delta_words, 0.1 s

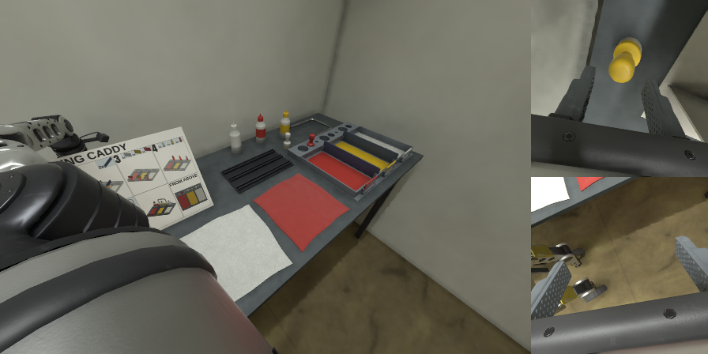R 355 183 53, -25 84 49, 89 0 45, 110. L -600 431 473, -13 99 11, 66 17 -73, 50. Base. Head 42 42. Camera 1362, 0 67 74, 100 0 0

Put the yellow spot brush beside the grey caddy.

R right 0 L down 6 tipaway 0 close 5 B500500500
